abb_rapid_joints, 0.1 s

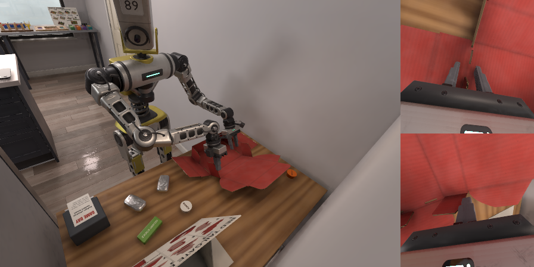R joints 59 1 -77 72 33 -86 -12, 521 36 895, 42 -7 -91, 89 -16 42, 0. L joints 0 30 -6 102 30 -68 2, 458 309 823, 49 -8 -87, -17 -99 -1, 34. Torso joints 484. Base. Camera 807 -518 1567, -47 63 -61, 76 65 8
T_ROB_R: MoveAbsJ [59.2,0.8,-76.8,72.0,32.5,-85.8,-12.1], vmax, fine, tool0;
T_ROB_R: g_MoveTo 0.0;
T_ROB_L: MoveAbsJ [0.5,30.4,-5.7,102.1,29.6,-68.3,1.6], vmax, fine, tool0;
T_ROB_L: g_MoveTo 34.4;
Set_torso [484.1];
Set_base [0.0,0.0,0.0];

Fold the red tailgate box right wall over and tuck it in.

T_ROB_R: MoveAbsJ [58.7,1.8,-78.2,77.4,33.1,-88.8,-8.5], vmax, fine, tool0;
T_ROB_L: MoveAbsJ [-0.3,30.5,-5.6,101.8,30.2,-67.0,0.8], vmax, fine, tool0;
Set_base [-0.1,0.0,0.0];
